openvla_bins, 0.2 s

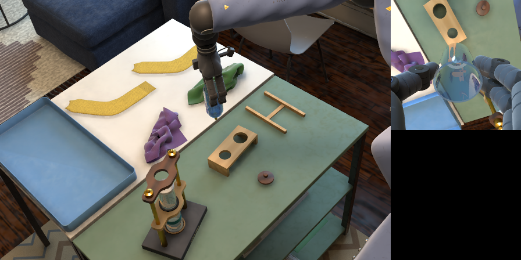R 56 -119 1713, 12 67 73, 30 68 -67, 48, tips 0 -35 176, 15 35 178, -15 36 178. Camera 1576, -11 -67 -73

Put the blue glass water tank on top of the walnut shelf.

117 122 104 128 128 128 56 128 128 128 128 128 128 128 128 128
